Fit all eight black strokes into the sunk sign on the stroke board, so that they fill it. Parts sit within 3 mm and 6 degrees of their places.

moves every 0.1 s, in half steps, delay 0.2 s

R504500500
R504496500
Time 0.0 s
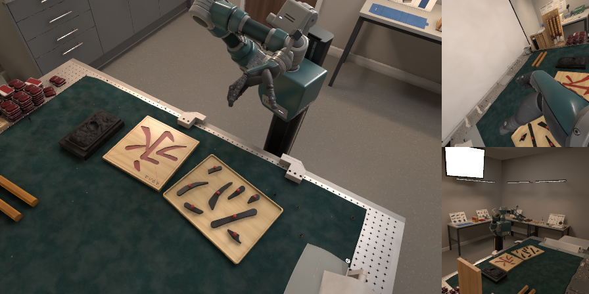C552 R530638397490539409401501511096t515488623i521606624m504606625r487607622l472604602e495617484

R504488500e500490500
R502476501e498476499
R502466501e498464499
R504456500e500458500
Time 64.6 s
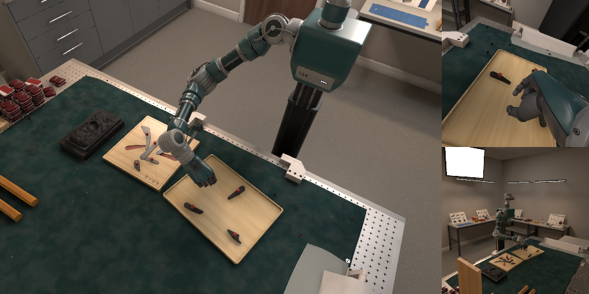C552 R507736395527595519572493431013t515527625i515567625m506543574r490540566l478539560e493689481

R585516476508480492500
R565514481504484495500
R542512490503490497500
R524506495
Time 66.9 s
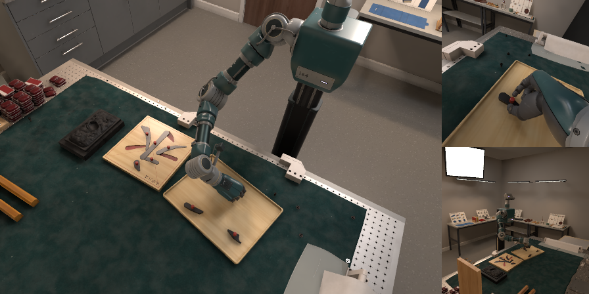C552 R532746390528591531584493446007t515532624i515563626m506543574r490540566l478539560e503696466

Rt500503500i501495500
Ri500499500
Rt500504499i500496499m500500499l501500499
Rt501507498i501492497m500500497r500500497l501500497
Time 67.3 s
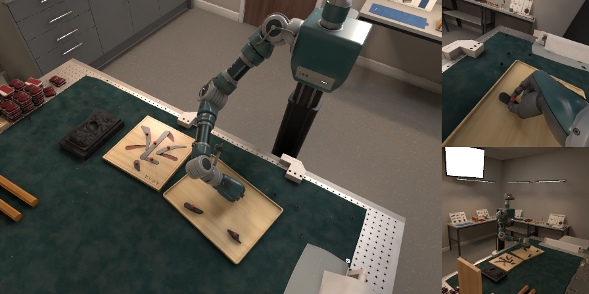C552 R532746391528591531584493446002t515535625i516559626m506544574r490540566l478539560e503696466

hold
Rt500508498i501492498m500500497r500500497l501500497
Rm500500497r500500497l501500497
R502498501m500500497
R502494501m500500497r500500497l500501498
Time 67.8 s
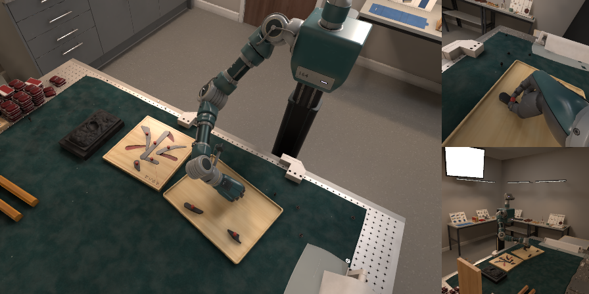C552 R532746391528591531584493446000t515535624i516558626m506544571r490540562l479539556e503696466

R504488502
R504478502m500500497r500501498l500501499
R504472502
R502466501
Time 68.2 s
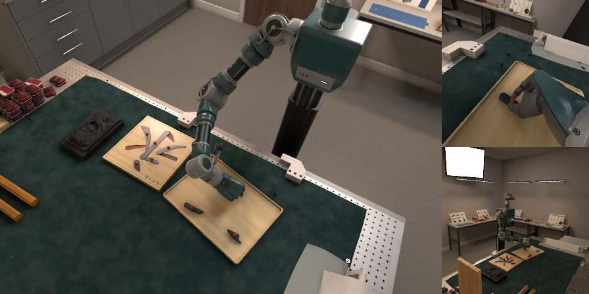C552 R532745391528591531584493446001t515535625i516558626m507544567r490540559l479540554e503696467

R502466501m500501499r499501499l500501499
R502472501
R504480502
R504488502r500502499
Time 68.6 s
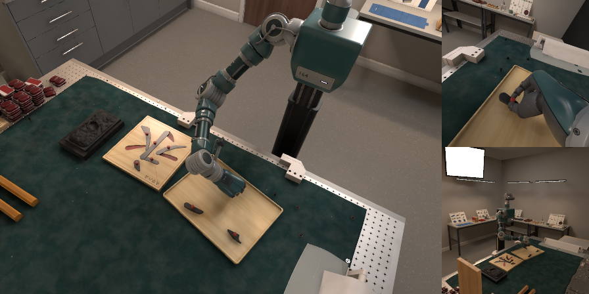C552 R532739391528591531584493446001t515535625i516558626m507545565r490541558l479541553e502694467

R502492501
hold
hold
hold
